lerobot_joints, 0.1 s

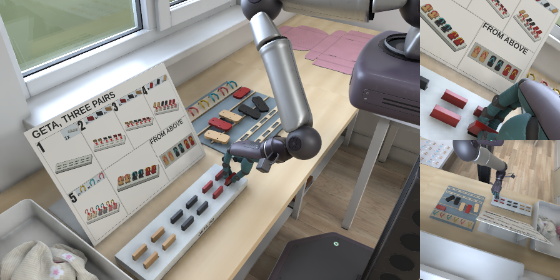R joints -6 99 37 115 22 -94 -19, 367 225 51, 27 10 -96, 96 -15 25, 3, tips 15 37 125, 24 55 126, 6 56 125, -10 42 56, -22 42 51. Torso joints 864. Base. Camera 58 839 703, 41 -67 -61, -85 -52 0
{"j1.pos": -5.6, "j2.pos": 98.6, "j3.pos": 37.1, "j4.pos": 115.3, "j5.pos": 21.6, "j6.pos": -93.7, "j7.pos": -19.0, "grip.pos": 3, "thumb_x.pos": 15.0, "thumb_y.pos": 37.2, "thumb_z.pos": 124.7, "index_x.pos": 24.3, "index_y.pos": 54.9, "index_z.pos": 125.9, "middle_x.pos": 6.2, "middle_y.pos": 56.0, "middle_z.pos": 125.0, "ring_x.pos": -9.9, "ring_y.pos": 42.3, "ring_z.pos": 56.2, "little_x.pos": -21.9, "little_y.pos": 42.2, "little_z.pos": 50.7, "t1.pos": 864.0, "forward.pos": 0.0, "left.pos": 0.0, "turn_left.pos": 0.0}

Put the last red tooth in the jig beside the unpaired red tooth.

{"j1.pos": -5.9, "j2.pos": 99.2, "j3.pos": 36.9, "j4.pos": 115.3, "j5.pos": 21.7, "j6.pos": -94.4, "j7.pos": -18.6, "grip.pos": 0, "thumb_x.pos": 16.7, "thumb_y.pos": 50.8, "thumb_z.pos": 120.5, "index_x.pos": 22.5, "index_y.pos": 47.5, "index_z.pos": 123.1, "middle_x.pos": 5.4, "middle_y.pos": 51.2, "middle_z.pos": 123.4, "ring_x.pos": -10.4, "ring_y.pos": 41.8, "ring_z.pos": 56.8, "little_x.pos": -21.5, "little_y.pos": 41.8, "little_z.pos": 50.9, "t1.pos": 863.9, "forward.pos": 0.0, "left.pos": 0.0, "turn_left.pos": 0.0}
